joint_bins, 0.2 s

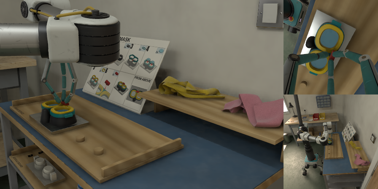R joints 95 32 -79 127 95 -99 99, 471 -27 88, 0 0 -100, 100 -7 0, 13, tips 0 -13 200, 11 5 200, -11 7 200. Torso joints 260. Base. Camera 89 -921 380, 60 75 -28, 78 -63 1

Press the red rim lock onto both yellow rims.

128 128 128 128 129 128 128 22 128 128 128 128 130 128 127 128 127 128 128 128 128
